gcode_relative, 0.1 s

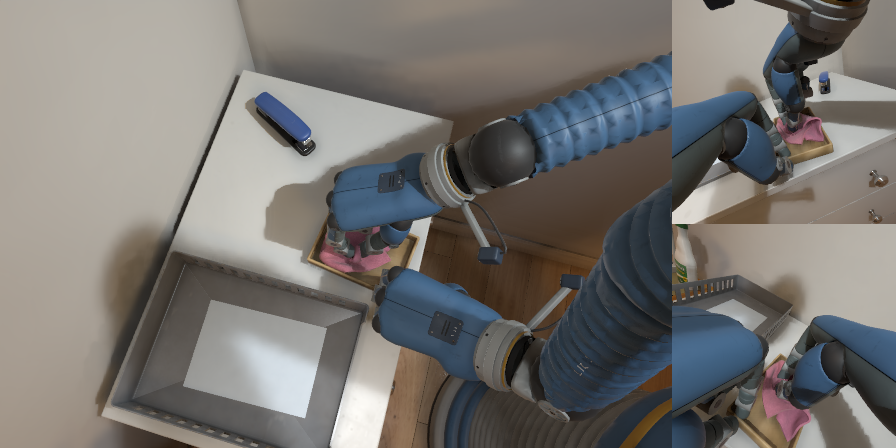R 635 281 42, -9 16 -98, 59 80 8, 0, tips 26 63 197, 31 89 199, 11 72 102, -18 69 91. L 538 251 31, 32 -4 -95, -72 -66 -21, 0, tips 26 -62 198, 30 -88 200, 11 -72 102, -19 -69 90. Camera 469 417 817, 27 -15 -95, -49 -87 0

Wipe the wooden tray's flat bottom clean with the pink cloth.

T1 G91 G1 X0.0 Y-0.1 Z0.0
T2 G91 G1 X0.0 Y-0.1 Z0.0
